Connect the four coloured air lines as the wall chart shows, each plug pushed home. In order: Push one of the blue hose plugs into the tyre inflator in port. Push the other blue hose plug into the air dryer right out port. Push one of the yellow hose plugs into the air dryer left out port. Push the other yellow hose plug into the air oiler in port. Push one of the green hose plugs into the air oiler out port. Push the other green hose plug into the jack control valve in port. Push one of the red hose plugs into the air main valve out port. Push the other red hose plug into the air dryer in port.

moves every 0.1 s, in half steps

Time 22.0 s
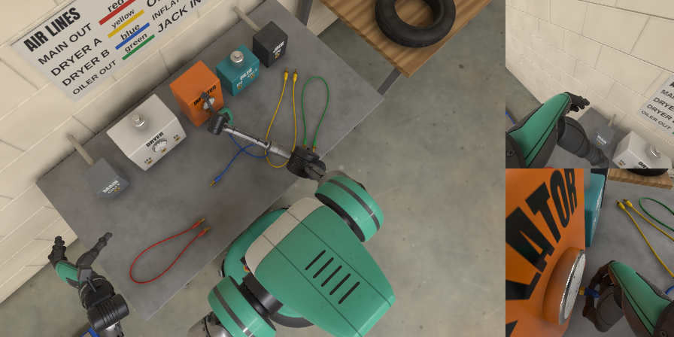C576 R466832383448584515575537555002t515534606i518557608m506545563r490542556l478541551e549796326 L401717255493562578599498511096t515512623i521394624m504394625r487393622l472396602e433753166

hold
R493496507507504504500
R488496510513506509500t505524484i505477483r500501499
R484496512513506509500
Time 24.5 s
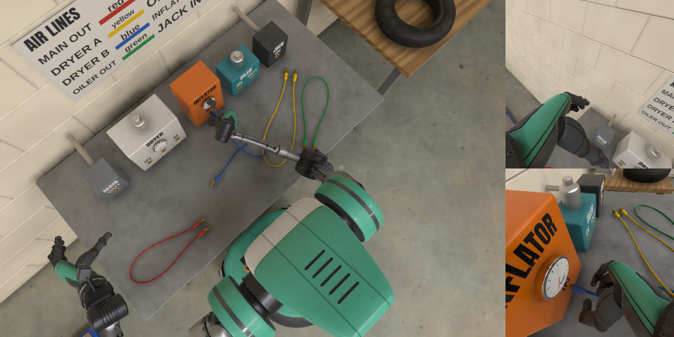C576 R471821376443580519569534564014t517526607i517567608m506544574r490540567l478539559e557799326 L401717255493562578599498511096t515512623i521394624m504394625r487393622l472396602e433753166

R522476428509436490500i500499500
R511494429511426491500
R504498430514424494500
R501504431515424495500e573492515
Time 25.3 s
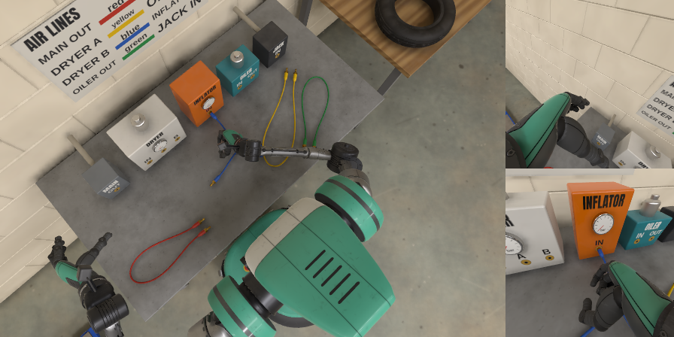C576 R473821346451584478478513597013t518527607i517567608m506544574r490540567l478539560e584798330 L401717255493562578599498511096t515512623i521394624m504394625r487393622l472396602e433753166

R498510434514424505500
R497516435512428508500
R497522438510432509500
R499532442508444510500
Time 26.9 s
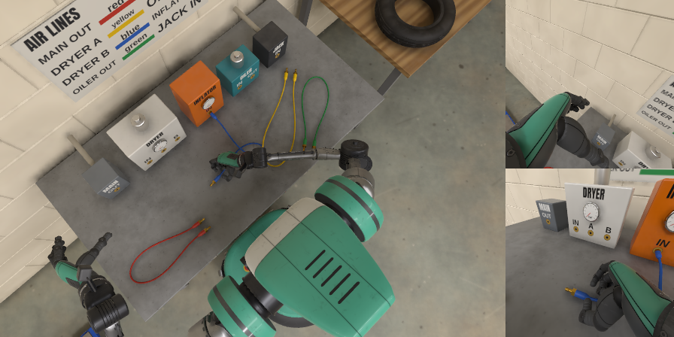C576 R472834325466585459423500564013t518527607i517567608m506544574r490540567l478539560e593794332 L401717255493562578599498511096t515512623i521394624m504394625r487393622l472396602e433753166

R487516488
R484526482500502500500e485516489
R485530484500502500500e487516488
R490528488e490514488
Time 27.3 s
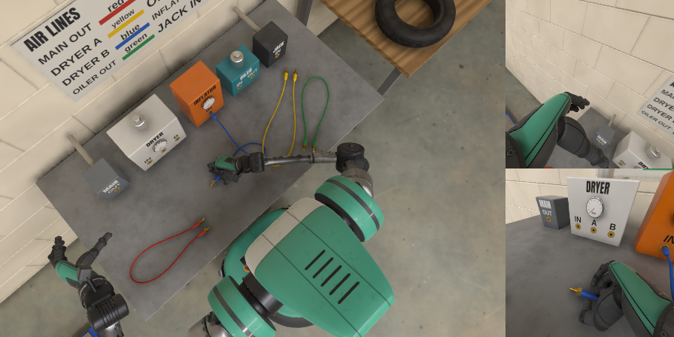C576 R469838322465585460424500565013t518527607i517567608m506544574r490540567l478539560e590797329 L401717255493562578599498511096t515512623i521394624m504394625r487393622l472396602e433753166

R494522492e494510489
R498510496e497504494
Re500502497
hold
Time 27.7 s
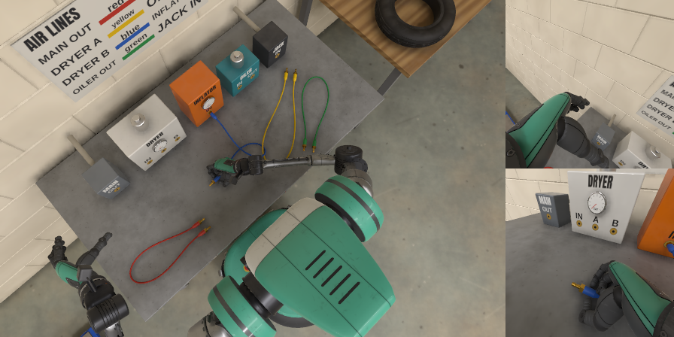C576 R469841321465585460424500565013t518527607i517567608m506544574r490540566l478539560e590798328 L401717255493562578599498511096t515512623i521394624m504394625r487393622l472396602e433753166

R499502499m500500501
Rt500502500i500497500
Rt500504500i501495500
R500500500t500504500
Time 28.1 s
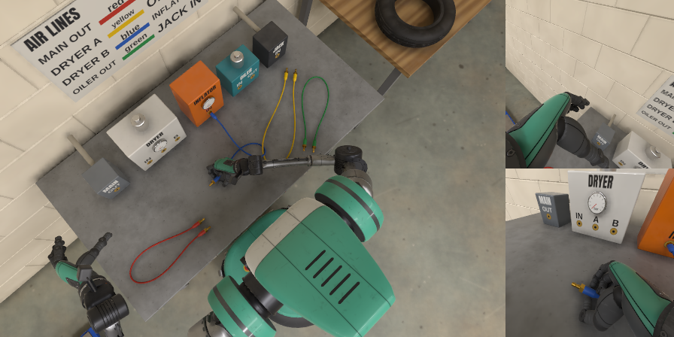C576 R469841321466585460424500565011t518529607i518565608m506543574r490540566l478539560e589799328 L401717255493562578599498511096t515512623i521394624m504394625r487393622l472396602e433753166

Rt500504500i501495500
Ri500495500
Ri500495500
Ri500499500
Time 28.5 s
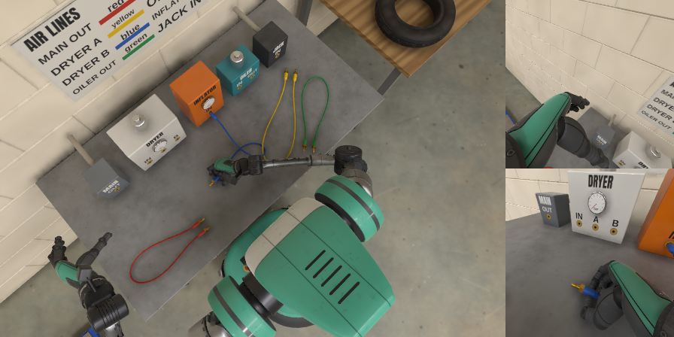C576 R468841321466585460424500565005t518532607i518559608m506543574r490540566l478539560e589799328 L401717255493562578599498511096t515512623i521394624m504394625r487393622l472396602e433753166

Rt501508496i502491495m500500499r500500498l501500498
Rt502518490i504483489m500500497r500500497
Rt503523485i505478484l501500497
Ri505479485m500500497r500500497l501500497
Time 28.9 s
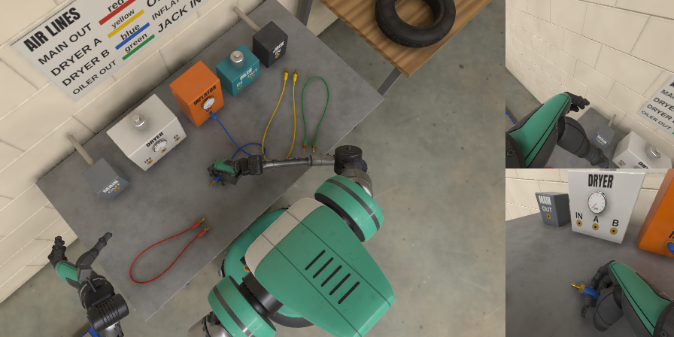C576 R468841321466585460424500565001t518534606i519557607m506543572r490540564l479539558e589799328 L401717255493562578599498511096t515512623i521394624m504394625r487393622l472396602e433753166

Rt503522486m500500497r500500497
Ri505479486m500500497r500500497l501500498
Rm500500497r500500497l500500498
hold
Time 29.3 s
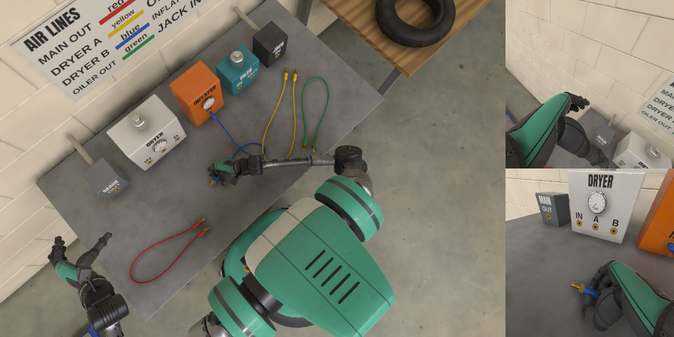C576 R468841321466585460424500565001t518535605i518558607m507544568r490540561l479539555e589799328 L401717255493562578599498511096t515512623i521394624m504394625r487393622l472396602e433753166

R500496500t503522486i505478485m500500497r500501497l500500498
R500478500
R499458501500504500500m500500497r500501498l500501498
R495442506497520494500
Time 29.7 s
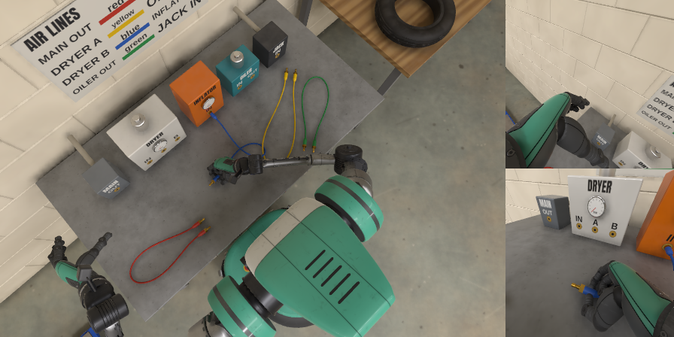C576 R468837321465585460425500566001t518535606i518558607m507544565r490541558l479539553e589798329 L401717255493562578599498511096t515512623i521394624m504394625r487393622l472396602e433753166

R489436512492538490500
R482442516488554489500i505477484m500501499r500501499l500501499e451522485
R477456522487562488500
R472472528485564489500
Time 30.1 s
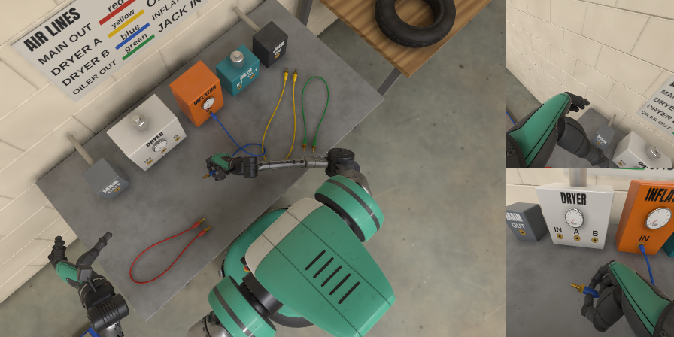C576 R465826325459585467451510587001t518535606i519558608m507544563r490541557l478541551e581802326 L401717255493562578599498511096t515512623i521394624m504394625r487393622l472396602e433753166

R469482531483566489500r499501499l500501499
R466488531481566491500
R463492531481566494500e412508472
R462496533481566497500e417498478
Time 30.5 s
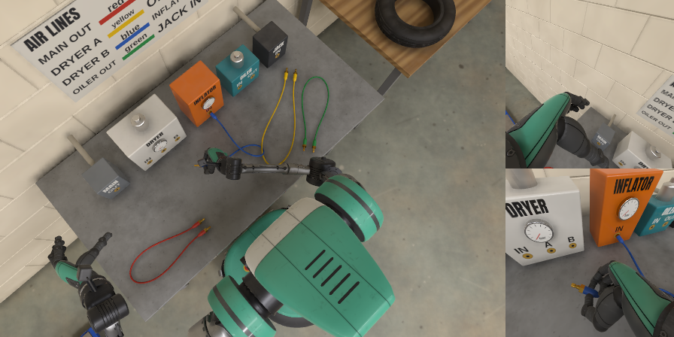C576 R458823331450584477496525597001t518535606i519557608m507545563r490542556l478542551e564806319 L401717255493562578599498511096t515512623i521394624m504394625r487393622l472396602e433753166

R463500531480566498500e423484495
R465504530480564501500e431470513
R466506531482564502500e437462521
R466508531483562504500e439472504
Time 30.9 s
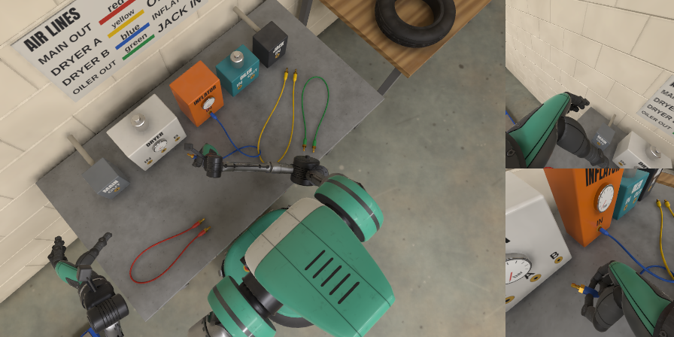C576 R450824338442581490538538584001t518535606i519558608m507545563r490542556l478542551e550801320 L401717255493562578599498511096t515512623i521394624m504394625r487393622l472396602e433753166

R466510531485556508500e441482484
R467520530488546508500
R470526530492536506500
R476530524494522503500
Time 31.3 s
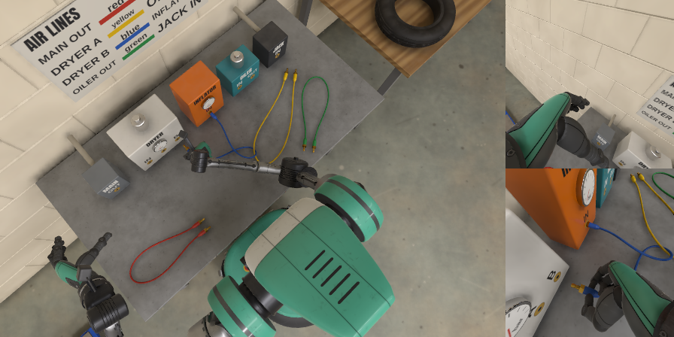C576 R443828345438578504562547563001t518535606i519558608m507545563r490542556l478542551e539798317 L401717255493562578599498511096t515512623i521394624m504394625r487393622l472396602e433753166

R482524519
R491514510
hold
hold
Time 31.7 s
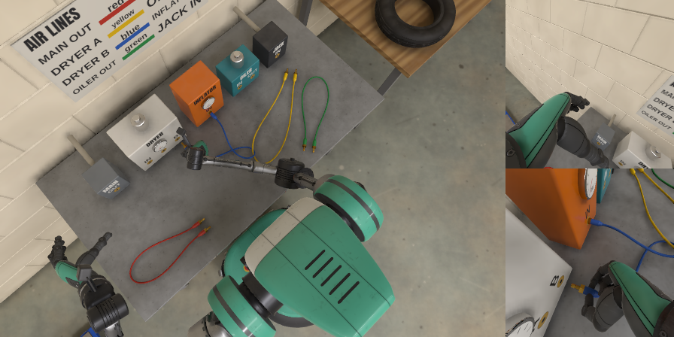C576 R441831348437578505564548560001t518535606i519558608m507545563r490542556l478542551e537796316 L401717255493562578599498511096t515512623i521394624m504394625r487393622l472396602e433753166

hold
R500500500
hold
hold
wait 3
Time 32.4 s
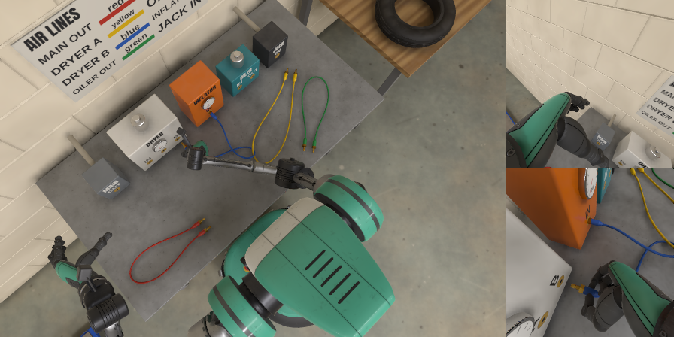C576 R441831348437578505564548560001t517535606i519558608m507545563r490542556l478542551e537796316 L401717255493562578599498511096t515512623i521394624m504394625r487393622l472396602e433753166

R493502505499504499500
R486506509497508497500
R479508514497510497500e470476503
R481506518497508497500e473472508
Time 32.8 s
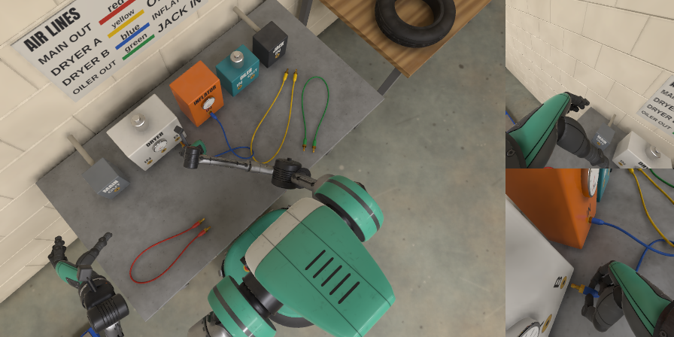C576 R438833349439579507567547557001t517535606i519558608m507545563r490542556l478542551e533794316 L401717255493562578599498511096t515512623i521394624m504394625r487393622l472396602e433753166

R484502518e479474511
R487498515e485478511
R491496513e489482512
R493496510e493486510
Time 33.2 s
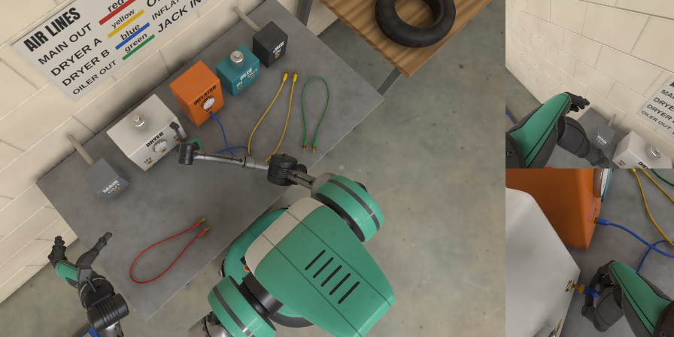C576 R435833352439579507569548555001t517535606i519558608m507545563r490542556l478542551e530789318 L401717255493562578599498511096t515512623i521394624m504394625r487393622l472396602e433753166

R496496510e496488510
R493496510501502501500e496488510
R495496509
hold
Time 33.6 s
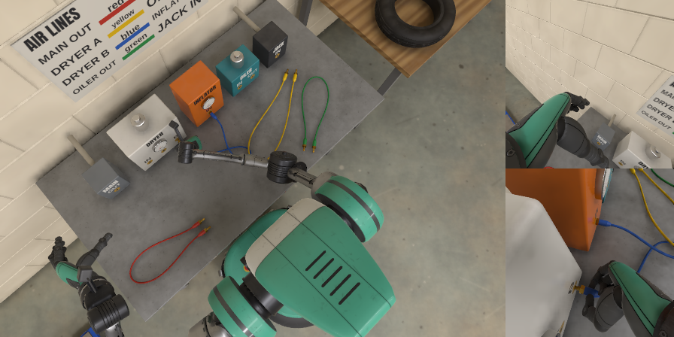C576 R435832353439579508569547555001t516535606i519558608m507545563r490542556l478542551e529787320 L402717255493562578599498511096t515512623i521394624m504394625r487393622l472396602e433753166

hold
hold
R491496510504502504500
R484496515509506508500e496490504
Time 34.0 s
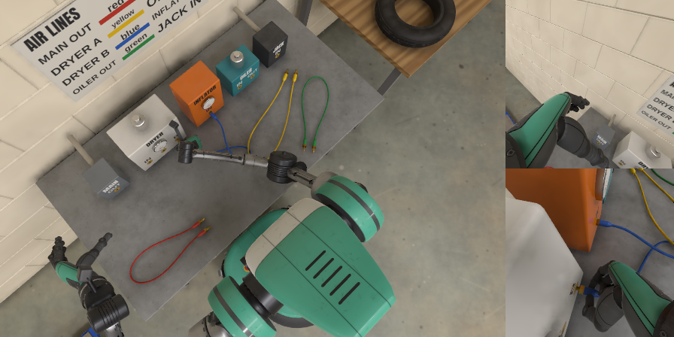C576 R434832354438578510569548555001t516535606i519558608m507545563r490542556l478542551e529787320 L402717255493562578599498511096t515512623i521394624m504394625r487393622l472396602e433753166

R481496515509506508500e492486506
R480496517507504507500e487482505
R477496522e483478504
R476496524e483476504
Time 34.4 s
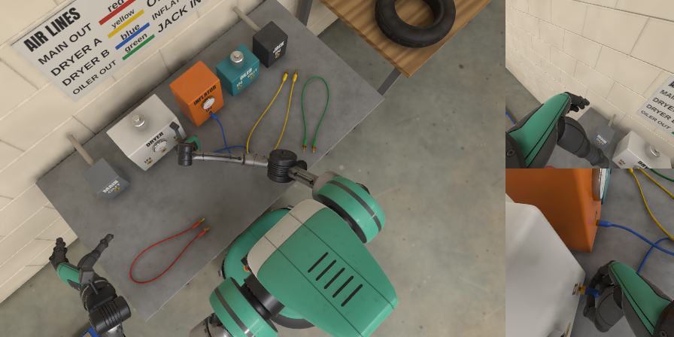C576 R433832356436576515569547554001t514536605i518558608m507545563r490542556l478542551e528785321 L403716254493562578599498511096t515512623i521394624m504394625r487393622l472396602e433753166

R477496522e485480502
hold
R490498508
R496498502
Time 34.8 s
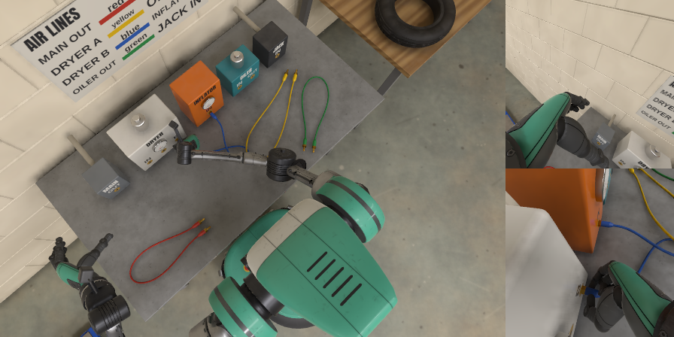C576 R433832356436575515569548554001t515536605i518558608m507545563r490542556l478542551e528784321 L402717255493562578599498511096t515512623i521394624m504394625r487393622l472396602e433753166

R500500497
R504500496
R504500496
hold
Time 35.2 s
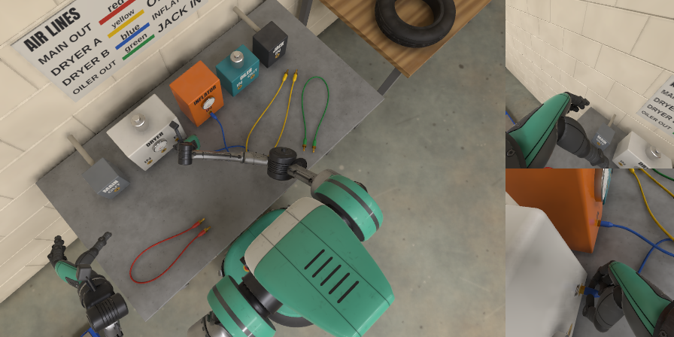C576 R433832356436575515569548555001t516535605i519558608m507545563r490542556l478542550e529785322 L401717255493562578599498511096t515512623i521394624m504394625r487393622l472396602e433753166

hold
R501500496
Rt505523486r500501500
Rt504516491i504483489m500500502r500500502l500499501
R500500497t502504499i500497496m500499507r500499504l501498505
Rt501494501i499507499m500499508r500498508l501498508
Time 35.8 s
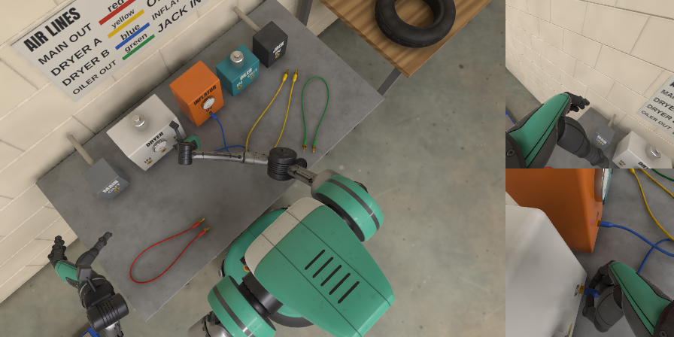C576 R433832356436576515569548555002t516535606i518558608m507544566r490542557l478541552e529785322 L401717255493562578599498511096t515512623i521394624m504394625r487393622l472396602e433753166

R500498497t502491502i499509499m500500506r500499506
R508488491t502491502i499508500m500501504r500499505
R518474484t501496500m500500503r500500504l500500502
R536454473t500500499i500501500m500500503r500500505
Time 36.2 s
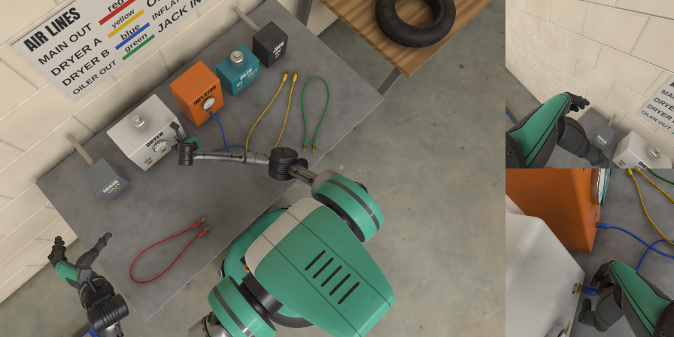C576 R434829354436576515569548555015t518526607i517568607m507544573r490540564l478539559e531786322 L401717255493562578599498511096t515512623i521394624m504394625r487393622l472396602e433753166

R554440471i500499500r500500505
R582442493503496500500r500500501e571518541
R606454526506494497500e593514552
R618464551507490495500e609510556
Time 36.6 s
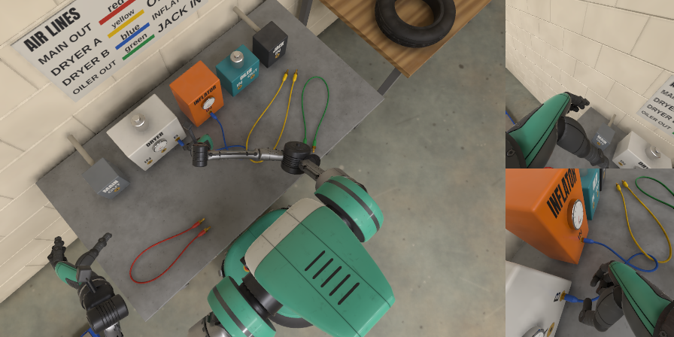C576 R450818353436575515568546557013t518527606i517567607m507544574r490540567l478539559e545790330 L401717255493562578599498511096t515512623i521394624m504394625r487393622l472396602e433753166

R619470560507488495500r500500499e613504549
R618472564507488495500e618494543
R616472565507488495500e621484534
R618474567510486495500e623476528
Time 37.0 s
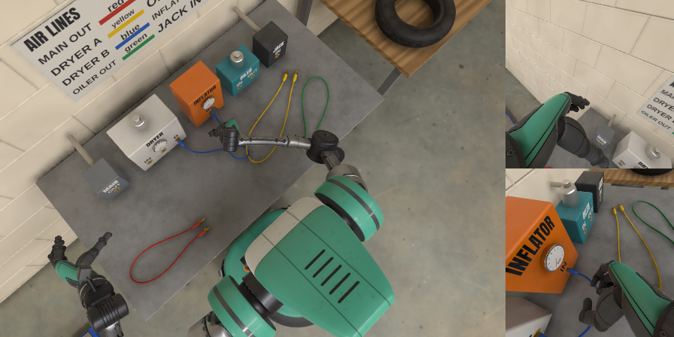C576 R474812366437576514564541565013t518527606i517567607m507544574r490540566l478539559e568789339 L401717255493562578599498511096t515512623i521394624m504394625r487393622l472396602e433753166

R618476567510486495500e627466521
R615476567508488497500e625456514
R614476568508488497500e625442506
R615478567508486497500
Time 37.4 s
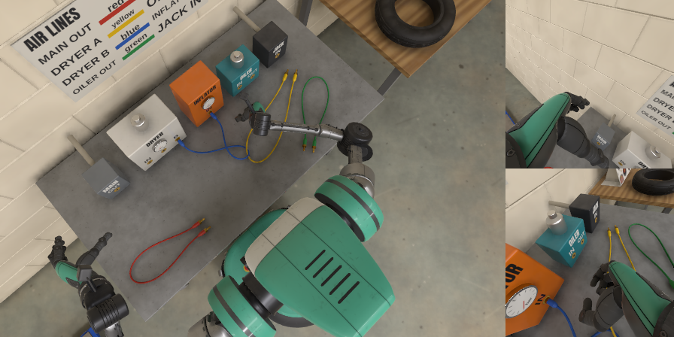C576 R498807380437577513558535573013t518527606i517567607m507544574r490540566l478539559e595781342 L401717255493562578599498511096t515512623i521394624m504394625r487393622l472396602e433753166

R613478566508486497500
R609478561506490497500
R602480560506492497500
R587482553504494498500
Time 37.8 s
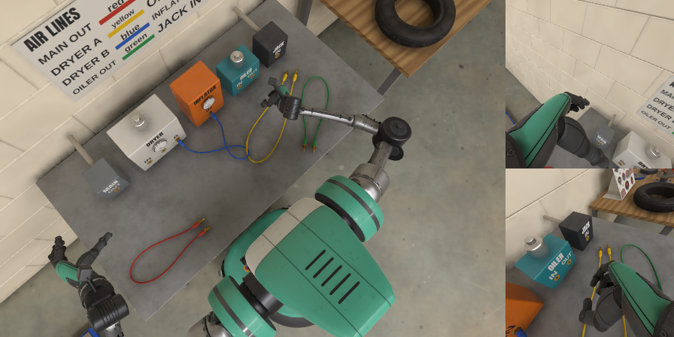C576 R520802393437577512552530580013t518527606i517567607m507544574r490540566l478539559e617761339 L402717255493562578599498511096t515512623i521394624m504394625r487393622l472396602e433753166

R571486541
R554488530
R539492522
R520496513
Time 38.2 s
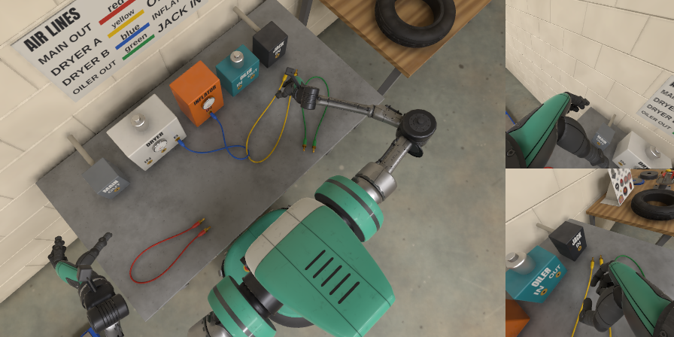C576 R532799400437577512551529581013t518527606i517567607m507544574r490540566l478539559e624740336 L401717255493562578599498511096t515512623i521394624m504394625r487393622l472396602e433753166

hold
hold
hold
B500498500
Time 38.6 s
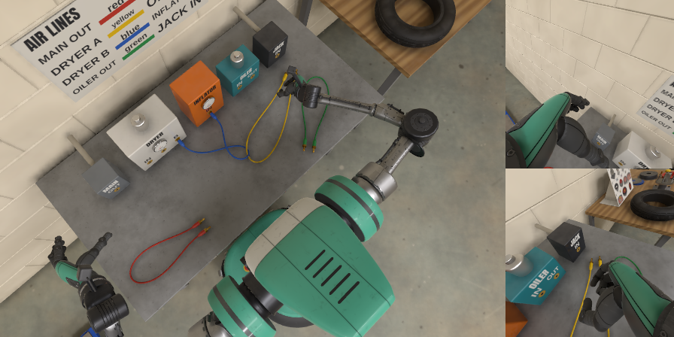C576 R533799401437577512551529581013t518527606i517567607m507544574r490540566l478539559e624739336 L401717255493562578599498511096t515512623i521394624m504394625r487393622l472396602e433753166

B500493500
R503500500 B500486500
B500478501
B500470501
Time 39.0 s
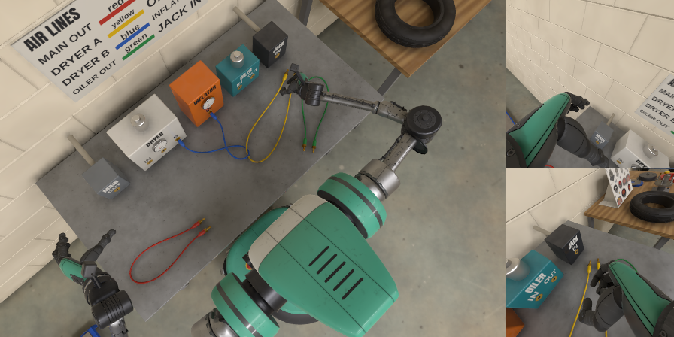C576 R536799403437577512551529581013t518527606i517567607m507544574r490540566l478539559e628738339 L404717258493562578599498511096t515512623i521394624m504394625r487393622l472396602e437753169

B500463501
B500457501
B500452502
B500448502
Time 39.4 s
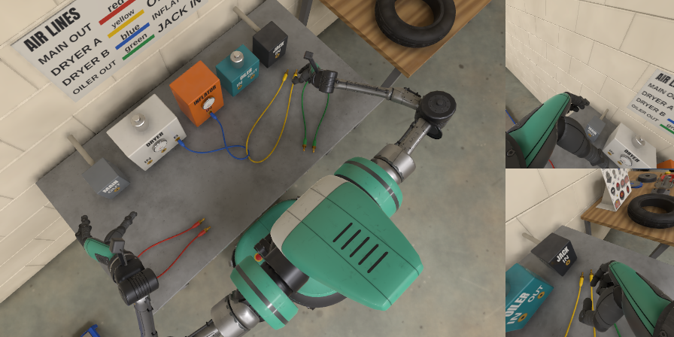C576 R548799415437577512551529581013t518527606i517567607m507544574r490540566l478539559e640738351 L417717270493562578599498511096t515512623i521394624m504394625r487393622l472396602e450753181

B500444501
B500441501
B500440502
B500440502
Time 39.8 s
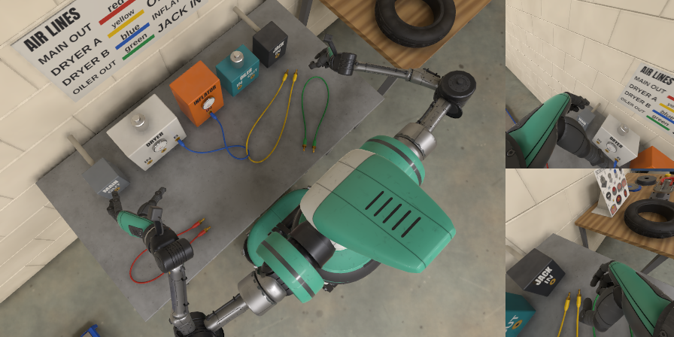C576 R565799432437577511551529581013t518527606i517567607m507544574r490540566l478539559e657738368 L435717285492562578599498512096t515512623i521394624m504394625r487393622l472396602e468753196

B500441501
B500443501
B501446502
B501450502
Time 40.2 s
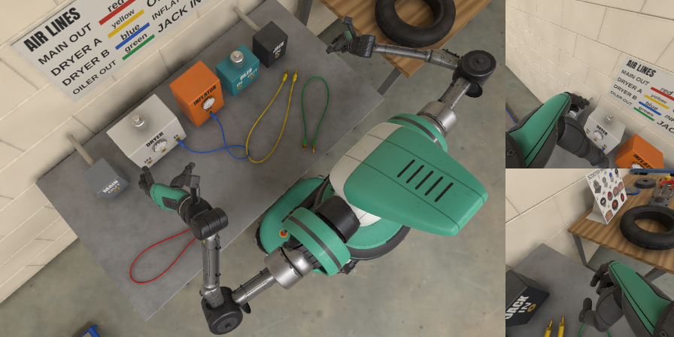C576 R582799448437577511550529581013t518527606i517567607m507544574r490540566l478539559e674738384 L452717301492562578599498512096t515512623i521394624m504394625r487393622l472396602e485753212

B500456501
B499462501
B500468501
B500475501
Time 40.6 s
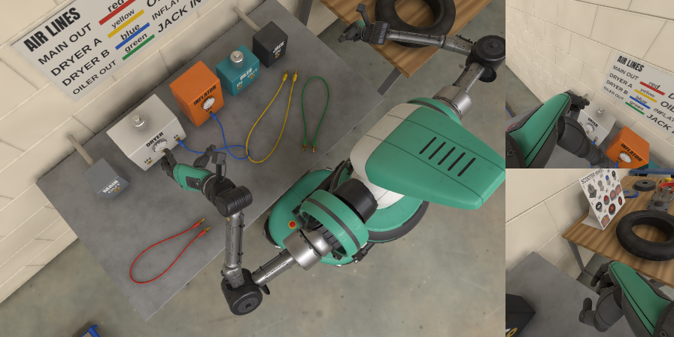C576 R593799459437577511550530581013t518527606i517567607m507544574r490540566l478539559e685738396 L465717312491562578599498513096t515512623i521394624m504394625r487393622l472396602e497753223

B500483500
R496498499 B500491500
hold
hold
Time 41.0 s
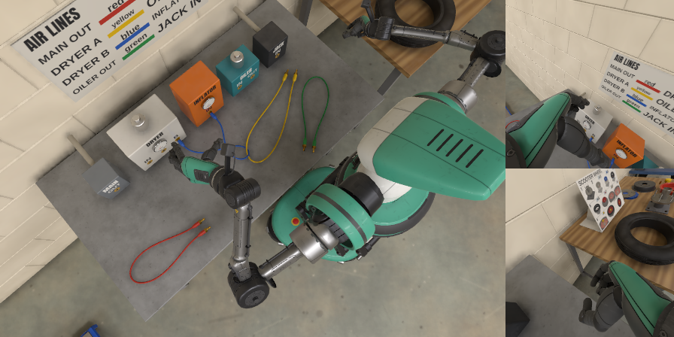C576 R596799463437577511550530581013t518527606i517567607m507544574r490540566l478539559e689738399 L468717316491562578599498513096t515512623i521394624m504394625r487393622l472396602e501753226

hold
hold
hold
hold
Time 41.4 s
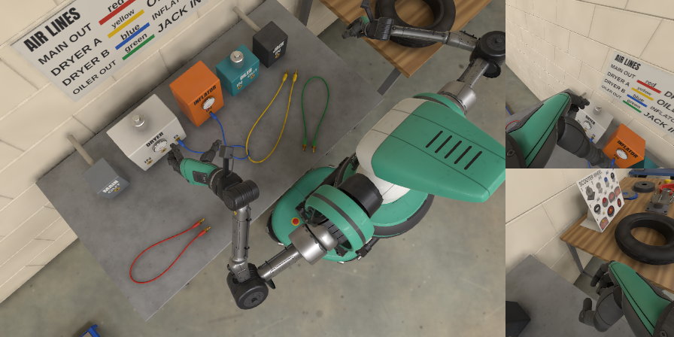C576 R596799462437577511550529581013t518527606i517567607m507544574r490540566l478539559e689738399 L467717315491562578599498513096t515512623i521394624m504394625r487393622l472396602e500753226

Li499500500m500508500r500503501
Li497500500m500530494r500525500l501510505
Li495500500m501553474r501555484l504540505
Li495500500m502551453r502559458l507562484
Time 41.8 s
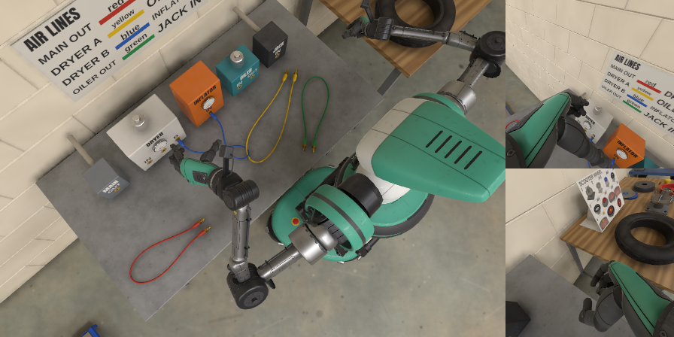C576 R596799462437577511550529582013t518527606i517567607m507544574r490540566l478539559e688738399 L467717315491562578599498513086t515512623i518395624m504426618r488422621l473410608e500753226

Lm502530457r502538446l506552457
Lr502513462l503525456
Ll500503473
Lm500501498r500500496l500500493
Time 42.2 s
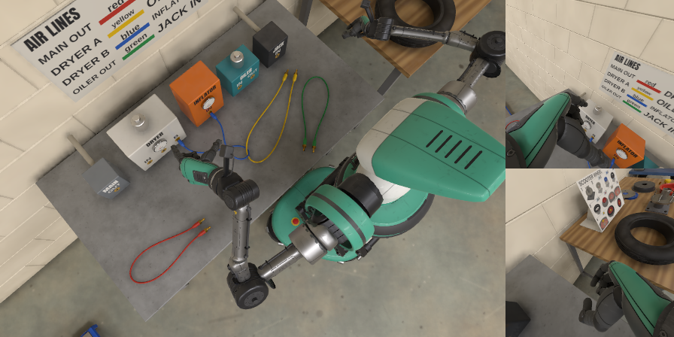C576 R596799463437577511550529581013t518527606i517567607m507544574r490540566l478539559e688738399 L467717315491562578599498513072t515512623i515395624m506456575r490460568l478462564e500753226

Lr500500498l501500498
L499502501t500498501i500508502l501499498
L489516503504498493500t500493502i500513502l500499497
L473538508507496484500t500488501i500516497
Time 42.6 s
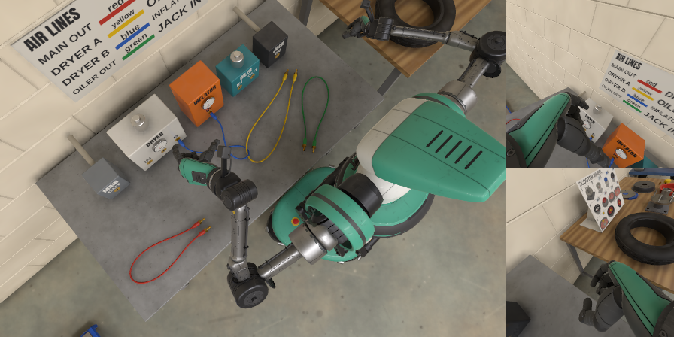C576 R596799462437577511550529581013t518527606i517567607m507544574r490540566l478539559e688738399 L466719315493561579599495513062t515508624i515405626m506457575r490460566l479461560e500754227

L458566518509494476500t500487501i500512494
L451592528510494469500t500490500i500510487
L456610541509494464500i501511485
L466620553506494464500t500499497i501511489
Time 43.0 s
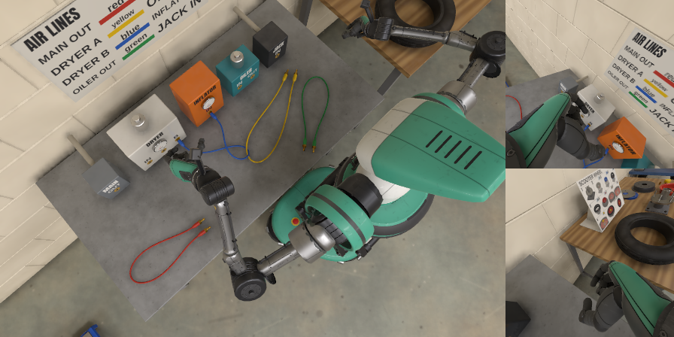C576 R596799462437577511550529581013t518527606i517567607m507544574r490540566l478539559e688738399 L457738323503556582594471516042t515496625i516422610m506457575r490460566l478461559e501764230

L482622566502494469500t500495493i501510495
L498620572501496470500t501490485
L512616577499500475500t501489484i501505500
L522612581497502477500t501490488i501505500
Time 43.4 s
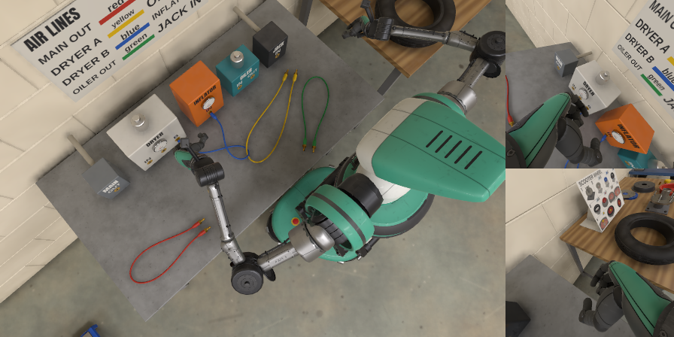C576 R596799462437577511550529581013t518527606i517567607m507544574r490540566l478539559e688738399 L457763338513555583587453517026t516485610i517430608m506457575r490460566l478461559e501770234

L532606585494504483500t501490495
L541600588492504485500t501490498
L552594590491506489500t500499499i500503499
L559590592490506490500t500494498i501509496m500500497r500499498l501500498
